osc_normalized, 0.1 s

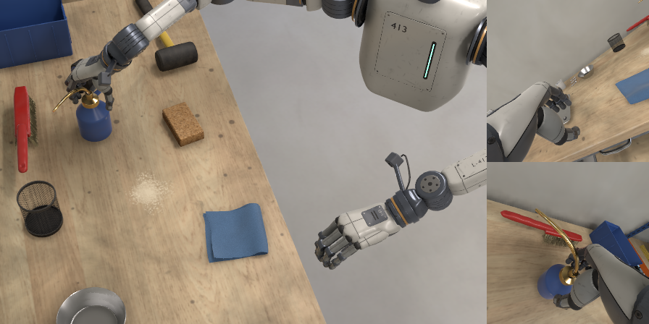R 421 -623 108, 5 0 -100, 19 -98 1, 66, tips 15 7 124, 21 87 126, 4 88 125, -13 87 121, -28 90 109. L 561 45 162, 31 -29 -91, -67 61 -42, 44, tips 15 -17 125, 21 -76 125, 4 -77 126, -13 -77 121, -28 -79 109. Camera 1385 273 1436, -56 -29 -77, -47 88 1

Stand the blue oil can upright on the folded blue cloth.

[0.000, 0.000, 0.000, 0.000, 0.000, 0.000, -0.32, 0.000, 0.014, 0.000, 0.000, -0.010, 0.000, 0.000, -0.016, 0.000, 0.000, -0.016, 0.000, -0.005, -0.012, 0.000, 0.000, 0.000, 0.000, 0.000, 0.000, 0.000, 0.08, 0.000, 0.000, 0.000, 0.000, 0.000, 0.000, 0.000, 0.000, 0.000, 0.000, 0.000, 0.000, 0.000, 0.000, 0.000]
